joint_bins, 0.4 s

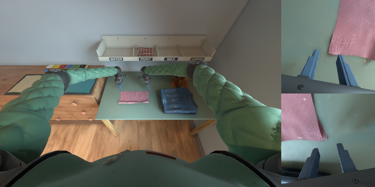R joints 75 14 -113 58 94 -80 -46, 853 -87 807, -29 -21 -93, 96 0 -29, 36. L joints 70 30 -102 64 98 -74 -57, 849 223 806, -30 -10 -95, -95 -1 30, 36. Torso joints 870. Base. Head 0 52. Camera 146 3 1621, 61 0 -79, 0 -100 0

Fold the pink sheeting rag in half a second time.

137 152 129 180 100 164 166 120 137 145 120 173 89 156 165 120 128 128 128 128 128 128
